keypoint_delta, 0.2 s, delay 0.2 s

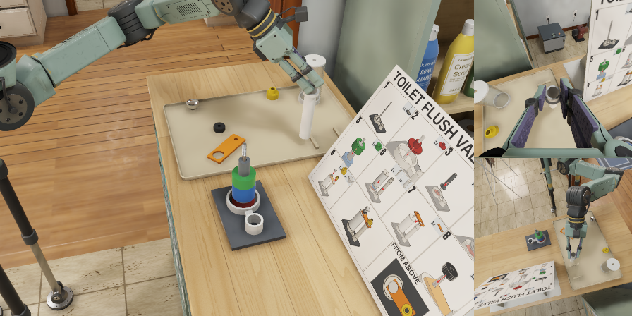R 161 517 841, 68 73 -7, -10 0 -100, 25. Base. Camera 1565, 0 66 75, 100 -1 0

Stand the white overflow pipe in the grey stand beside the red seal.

R476481430498501472495498492 B500500500
